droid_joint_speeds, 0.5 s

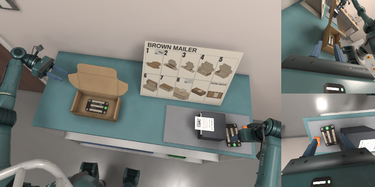R joints 102 85 -97 74 -90 95 -20, 383 -614 105, -1 1 -100, -15 99 1, 74. L joints 70 32 -49 32 126 -108 111, 563 236 125, -21 -92 -33, -90 5 43, 40. Torso joints 355. Base. Camera 194 -191 938, 38 5 -93, 14 -99 0

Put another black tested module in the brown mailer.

[-0.05, 0.01, -0.02, 0.01, 0.01, -0.08, 0.01, 0.33, 0.00, 0.00, 0.00, 0.00, 0.00, 0.00, 0.00, 0.64, 0.000, 0.000, 0.000, 0.000]
